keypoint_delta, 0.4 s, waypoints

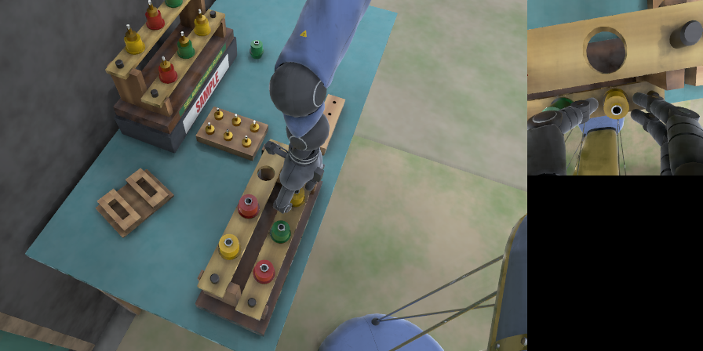R 92 816 426, 1 100 3, 58 -3 82, 56, tips 0 -40 176, 15 38 178, -15 38 178. Base. Camera 944, 2 86 50, 100 -2 0

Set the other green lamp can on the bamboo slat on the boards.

R495451513496499497505499502t500499500i500500500m500500500 B500500500
